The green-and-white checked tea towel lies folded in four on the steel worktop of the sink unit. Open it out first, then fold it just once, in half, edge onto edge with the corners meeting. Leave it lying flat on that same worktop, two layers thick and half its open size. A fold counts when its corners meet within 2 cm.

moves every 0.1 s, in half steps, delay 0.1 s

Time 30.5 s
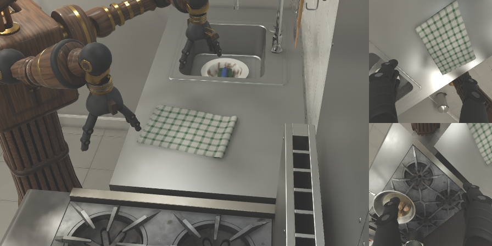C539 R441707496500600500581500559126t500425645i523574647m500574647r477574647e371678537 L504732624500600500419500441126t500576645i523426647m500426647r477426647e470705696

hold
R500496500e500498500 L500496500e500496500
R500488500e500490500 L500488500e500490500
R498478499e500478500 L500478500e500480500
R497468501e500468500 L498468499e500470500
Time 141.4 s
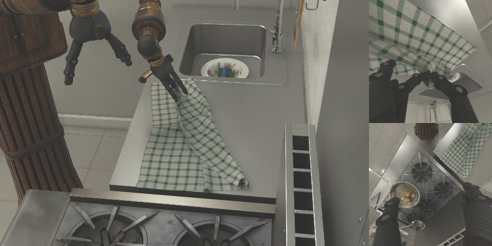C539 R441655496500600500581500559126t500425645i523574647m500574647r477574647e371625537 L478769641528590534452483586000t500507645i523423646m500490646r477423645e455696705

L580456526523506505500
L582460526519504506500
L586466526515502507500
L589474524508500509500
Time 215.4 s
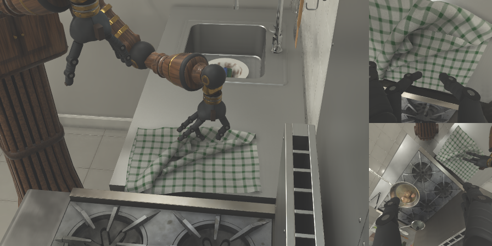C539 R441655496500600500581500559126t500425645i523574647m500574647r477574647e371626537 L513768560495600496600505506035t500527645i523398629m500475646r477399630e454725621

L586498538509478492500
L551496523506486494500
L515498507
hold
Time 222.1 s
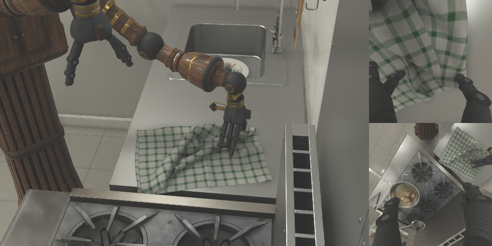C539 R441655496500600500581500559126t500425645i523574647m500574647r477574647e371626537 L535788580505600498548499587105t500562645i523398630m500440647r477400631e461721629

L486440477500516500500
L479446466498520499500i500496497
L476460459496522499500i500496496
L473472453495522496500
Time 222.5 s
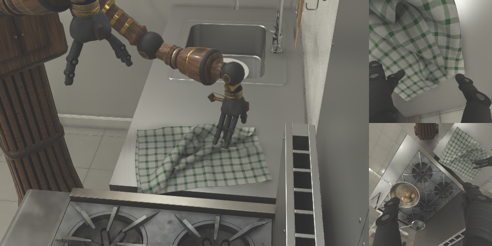C539 R441655496500600500581500559126t500425645i523574647m500574647r477574647e371626537 L532776575505600497557500582106t500563646i523401632m500439647r477397629e461721629

L472478451494522494500i500499499
L468482450492524493500
L470482448492524493500
L470482448492524491500
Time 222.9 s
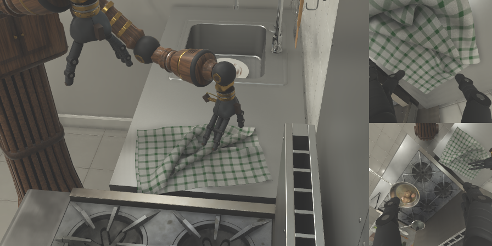C539 R441655496500600500581500559126t500425645i523574647m500574647r477574647e371626537 L526771565509599491571500570106t500562645i523397629m500439647r477397629e457724626

L471482453490522491500
L482490471494514494500
L494496492
hold
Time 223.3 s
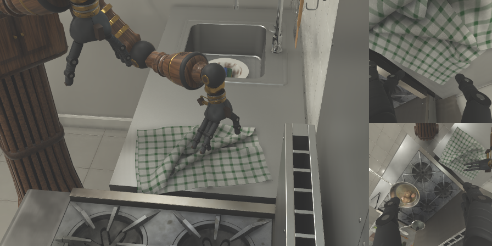C539 R441655496500600500581500559126t500425645i523574647m500574647r477574647e371626537 L521768555513598484581499559106t500562645i523397629m500439647r477397629e453727624

L500500500
L494500504
L467502531505506504500
L437506560511514506500
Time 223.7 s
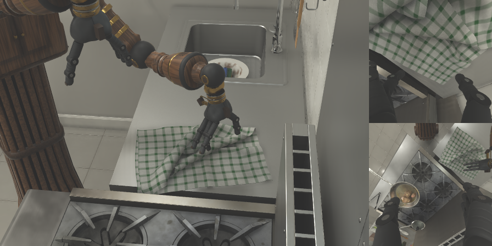C539 R441655496500600500581500559126t500425645i523574647m500574647r477574647e371626537 L520768555513598484581499559106t500562645i523397629m500439647r477397629e453727624

L424508574513516506500
L421508576512516508500
L425514570512518508500
L431520564511518506500
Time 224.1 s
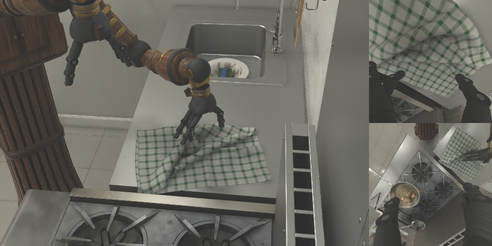C539 R441655496500600500581500559126t500425645i523574647m500574647r477574647e371626537 L505770570507599491587499549106t500562645i523397629m500439647r477397629e448734639

L441526554509518505500
L449530547509516505500
L455532542507516504500
L458534539505514504500
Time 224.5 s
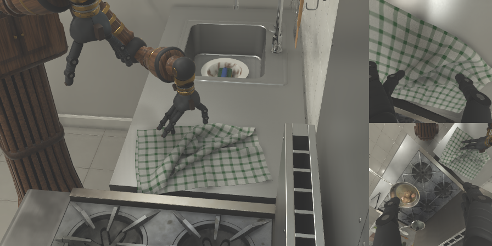C539 R441655496500600500581500559126t500425645i523574647m500574647r477574647e371626537 L491775582503600497593498537106t500562645i523397629m500439647r477397629e442739652

L467540531503512503500
L476546522503508503500
L486548512501504503500
L495548503
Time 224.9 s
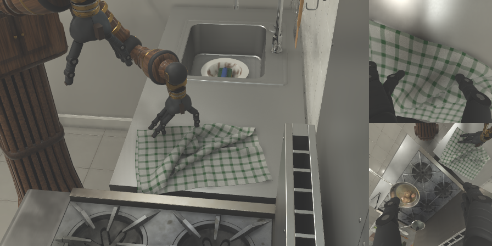C539 R441655497500600500581500559126t500425645i523574647m500574647r477574647e371626537 L484784589501600500596499528106t500562645i523397629m500439647r477397629e437741660

L498540499
L499528502
L499514502500500500500
L499506504t500501499
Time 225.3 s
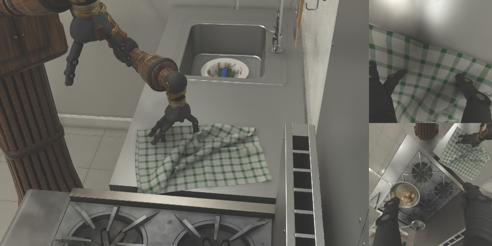C539 R441655496500600500581500559126t500425645i523574647m500574647r477574647e371626537 L483793589500600500596500528107t500563645i523397629m500438646r477397629e434742659

L502506520500504500500
L504506539502506501500
L507504549502508501500m500502501
L507504549500508500500
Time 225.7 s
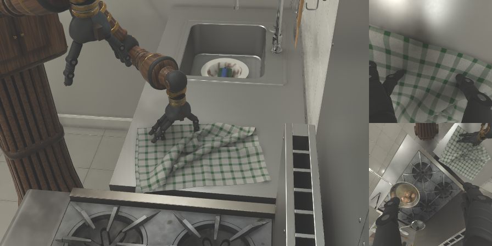C539 R441655496500600500581500559126t500425645i523574647m500574647r477574647e371626537 L484793593500600500597500525109t500563645i523397629m500437646r477397629e435741664

L507504549500508500500m500503501
L507504549500508500500m500504501
L506504548500508500500
L506504548500508500500m500504501
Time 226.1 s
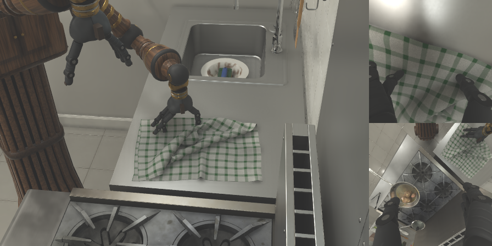C539 R441655496500600500581500559126t500425645i523574647m500574647r477574647e371626537 L485793603500600500598500519109t500563644i523397629m500437646r477397629e439736675

L507504549500508500500t500500501m500504501
L507504549503508499500m500504501
L507504551503508499500m500505501
L507504551500508500500
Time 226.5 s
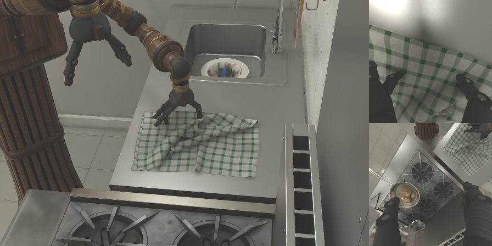C539 R441655496500600500581500559126t500425645i523574647m500574647r477574647e371626537 L487793613500600500599500513108t500564645i523397629m500438646r477397629e443728686

L507504549500508500500
L507504549500508500500t500499500
L507506549500508500500
L507506544501508498500m500503501
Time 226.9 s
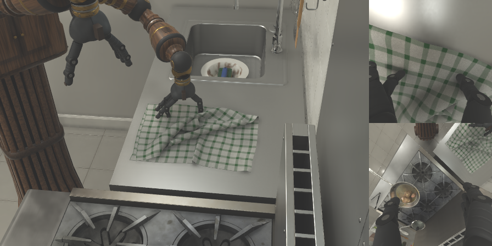C539 R441655496500600500581500559126t500425645i523574647m500574647r477574647e371626537 L488793623500600500600500507107t500564645i523397629m500439646r477397629e448716697

L505504531t500499500
L502500513t500499500
L501476504t500499500
L503448499m500503501
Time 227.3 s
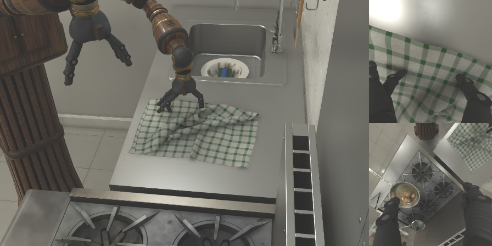C539 R441655496500600500581500559126t500425645i523574647m500574647r477574647e371626537 L489793629500600500600500504106t500563645i523397629m500439647r477397629e451708701

L512432481m500499500
L523430467501496498500m500497500
L534436459497492497500t500501500m500497499
L544448453493488496500
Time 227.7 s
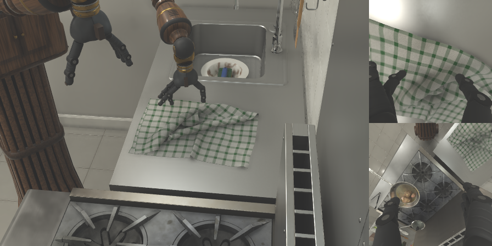C539 R441655496500600500581500559126t500425645i523574647m500574647r477574647e371626537 L492780626501600500600498505104t500562645i523397629m500440647r477397629e459696701

L554466450487482494500
L559482447481476494500
L561488446477474495500
L561490446475474494500
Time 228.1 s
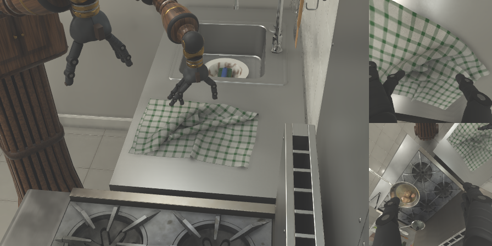C539 R441655496500600500581500559126t500425645i523574647m500574647r477574647e371626537 L503771614505599491598496519107t500563645i523397629m500439646r477397629e460702695

L561490446475474494500
L562490444477474495500
L562490444477476495500
L558492449478478495500
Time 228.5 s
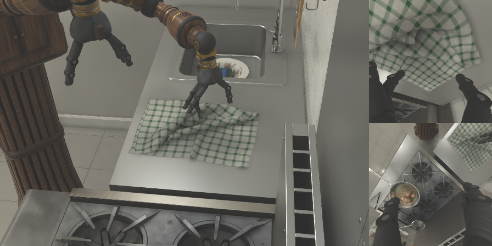C539 R441655496500600500581500559126t500425645i523574647m500574647r477574647e371626537 L517769602512596475592499538107t500563645i523397629m500439646r477397629e460711686

L535494469487486496500
hold
hold
hold
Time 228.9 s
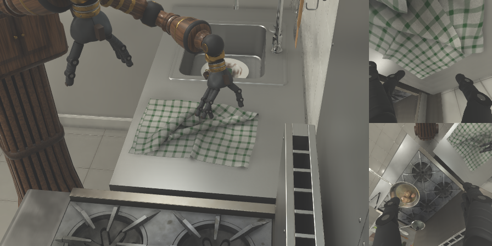C539 R441655496500600500581500559126t500425645i523574647m500574647r477574647e371626537 L526768594517593467588501548107t500563645i523397629m500439646r477397629e460716679

L499500502
hold
L506504496501492504500
L514512490505480510500
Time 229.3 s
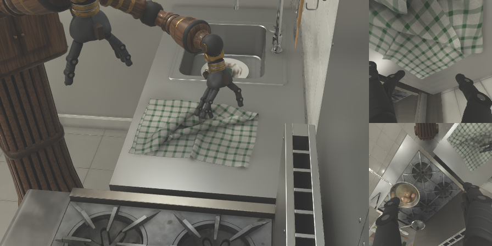C539 R441655496500600500581500559126t500425645i523574647m500574647r477574647e371626537 L526768595518593467588501548107t500563645i523397629m500439646r477397629e460716680

L520518483508474513500
L519518481508470513500
L518518483510470514500
L520518483510470514500
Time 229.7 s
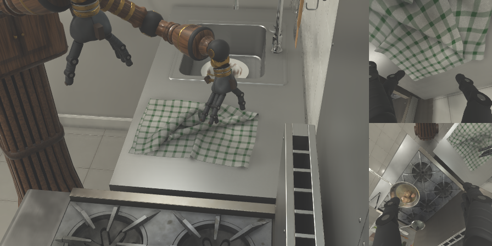C539 R441655496500600500581500559126t500425645i523574647m500574647r477574647e371626537 L529772592514595474577506563107t500563645i523397629m500439646r477397629e460722667

L520518483511470512500
L520518483511470510500
L520520483511472510500
L519520481512472508500
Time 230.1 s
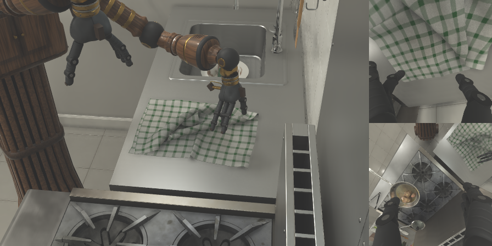C539 R441655496500600500581500559126t500425645i523574647m500574647r477574647e371626537 L534776588509598484560507580107t500563645i523397629m500439646r477397629e461723650

L518520483511474506500
L518522485511478506500
L514526488510482503500
L512532489508486501500
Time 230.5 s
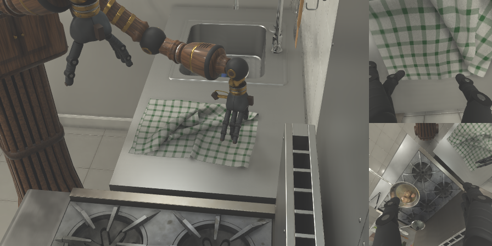C539 R441655496500600500581500559126t500425645i523574647m500574647r477574647e371626537 L538781585505600494543503590107t500563645i523397629m500439646r477397629e463720635

L508536494506490500500
L503538497
L500536500
L500528500
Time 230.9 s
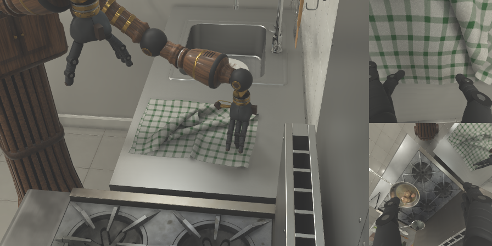C539 R441655496500600500581500559126t500425645i523574647m500574647r477574647e371626537 L540789583504600499536499593107t500563645i523397629m500439646r477397629e464716626

L500516500
L497506501
L503504505501498498500
L511504512500492500500
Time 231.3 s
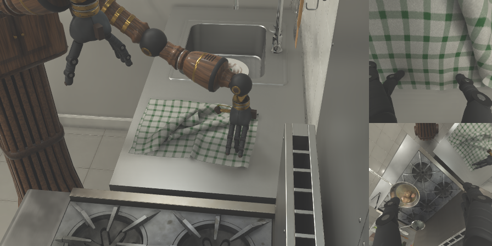C539 R441655496500600500581500559126t500425645i523574647m500574647r477574647e371626537 L540793583505600498536500593107t500563645i523397629m500438646r477397629e464715625

L515504518500488500500m500502501
L517504518500488500500
L519504519500488500500
L517504518502488501500m500503501
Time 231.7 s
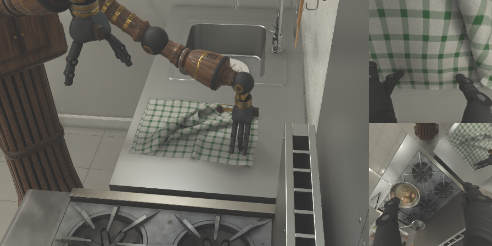C539 R441655496500600500581500559126t500425645i523574647m500574647r477574647e371626537 L543793586505600498529500596109t500563645i523397629m500437646r477397629e466713624

L512504514502490501500m500504501
hold
L503488505
L501462504m500505502
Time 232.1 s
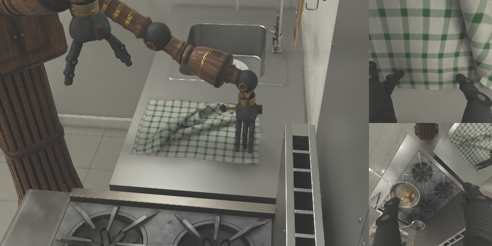C539 R441655496500600500581500559126t500425645i523574647m500574647r477574647e371626537 L545793588505600499523500597109t500563645i523397629m500437646r477397629e468708622

L496438505498498499500m500501500
L483430507496494501500m500499500
L467432510494490504500m500498499
L446444516496492505500
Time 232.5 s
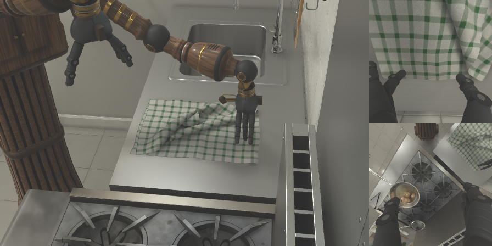C539 R441655496500600500581500559126t500425645i523574647m500574647r477574647e371626537 L544782589505600498521501598106t500564645i523397629m500440647r477397629e466715632

L428458523500496506500
L414476527504498508500
L406490531504498508500
L402496531504498506500
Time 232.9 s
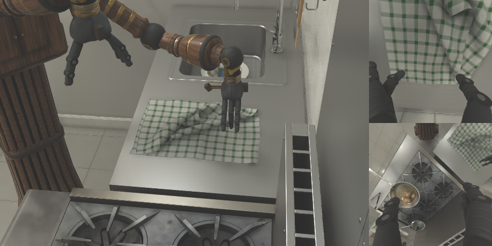C539 R441655496500600500581500559126t500425645i523574647m500574647r477574647e371626537 L529772593502600498516502599107t500564645i523397629m500439647r477397629e462723648

L407496529
L441496519501500503500
L479498508
hold
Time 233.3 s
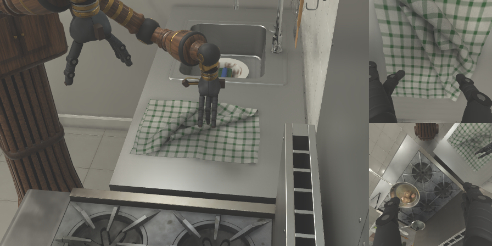C539 R441655497500600500581500559126t500425645i523574647m500574647r477574647e371626537 L512771599501600500516500599107t500564645i523397629m500439647r477397629e457726664

hold
hold
hold
L494502504502490501500t500491500m500509500
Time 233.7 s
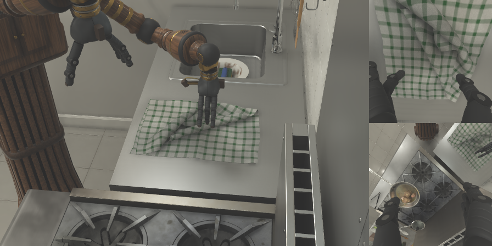C539 R441655496500600500581500559126t500425645i523574647m500574647r477574647e371626537 L511772599500600500516500599107t500564645i523397629m500439647r477397629e457726664

L489508507506480500500t500487500m500512500
L489510509506478500500m500512500
L489508509506478502500m500512500
L491508510506478502500t500496500m500512500
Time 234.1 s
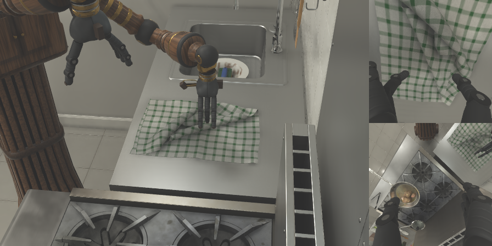C539 R441655496500600500581500559126t500425645i523574647m500574647r477574647e371626537 L510773600499600503504497600087t500554645i523397629m500449646r477397629e456727664

L489510507506478500500t500496500m500512500
L489508509506478500500t500493500m500512500
L489508509506478502500t500491500m500512500
L489508507504478501500t500490500m500512500
